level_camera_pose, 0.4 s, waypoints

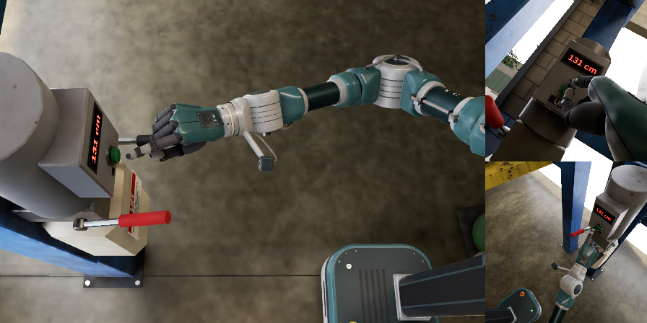R -161 793 283, -85 42 -31, -40 -91 -15, 0, tips 33 78 94, 29 110 122, 5 40 64, -10 38 59, -22 37 55. Camera 2050, 0 95 32, 100 0 0
R460698321415542469460409485000t500500500i500500500m500500500r500500500l500500500

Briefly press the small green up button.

R456698321415542469460409485000
